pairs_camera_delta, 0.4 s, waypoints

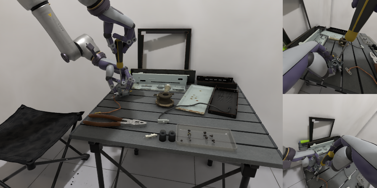R -76 -155 655, -7 76 64, 88 -26 40, 15, tips 13 35 136, 24 69 138, 6 65 137, -11 28 71. L -80 -16 770, 20 95 -23, -95 13 -28, 31, tips 17 -29 136, 24 -73 137, 6 -79 137, -11 -28 70. Camera 320, -1 -91 -40

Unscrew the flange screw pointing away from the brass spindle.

R: position x=+0 y=+1 z=-1 rotation rx=+0.9 ry=+39.3 rz=+22.7 grip=-15 thumb thumb_x=+2 thumb_y=+16 thumb_z=-5 index index_x=-1 index_y=-15 index_z=-5 middle middle_x=+0 middle_y=-3 middle_z=-1 ring ring_x=+0 ring_y=+0 ring_z=+0 | L: position x=-1 y=+5 z=-1 rotation rx=-0.3 ry=+0.2 rz=+0.1 grip=-15 thumb thumb_x=-4 thumb_y=-20 thumb_z=-6 index index_x=+1 index_y=+3 index_z=-1 middle middle_x=-1 middle_y=+16 middle_z=-6 ring ring_x=+0 ring_y=+0 ring_z=+0
